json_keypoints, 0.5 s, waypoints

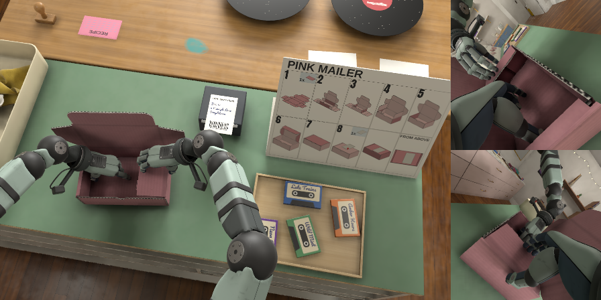R 592 -90 78, 1 23 -97, 3 97 23, 57, tips 13 5 104, 18 74 105, 3 74 105, -10 75 102. L 591 41 13, 1 -2 -100, -2 100 -2, 54, tips 16 8 102, 13 -81 106, 5 -37 62, -8 -33 56. Base. Camera 224 -263 1100, 38 0 -92, 1 -100 1
{"right": {"points": [591.1, -117.9, 194.8, 590.9, -127.5, 69.2, 593.5, -52.8, 86.9], "thumb": [12.6, 4.7, 104.5], "index": [17.6, 74.1, 105.2], "middle": [3.1, 74.0, 104.9], "ring": [-10.3, 75.1, 102.2]}, "left": {"points": [589.7, 43.0, 132.7, 590.3, 77.4, 11.9, 591.8, 3.6, 13.5], "thumb": [16.3, 7.7, 102.2], "index": [12.8, -80.9, 105.5], "middle": [5.1, -36.6, 62.5], "ring": [-8.1, -33.3, 55.7]}, "base": [0.0, 0.0, 0.000]}

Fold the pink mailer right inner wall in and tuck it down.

{"right": {"points": [592.5, -108.8, 173.8, 591.6, -131.9, 49.8, 594.3, -55.1, 59.7], "thumb": [12.5, 5.0, 104.4], "index": [17.3, 74.0, 105.2], "middle": [3.2, 74.2, 105.1], "ring": [-10.4, 74.9, 102.2]}, "left": {"points": [590.0, 42.7, 118.3, 589.4, 71.9, -1.8, 590.5, 13.1, -1.7], "thumb": [13.0, 5.8, 102.7], "index": [14.0, -74.8, 106.6], "middle": [5.0, -36.9, 63.3], "ring": [-8.1, -33.3, 55.6]}, "base": [0.0, 0.1, 0.000]}
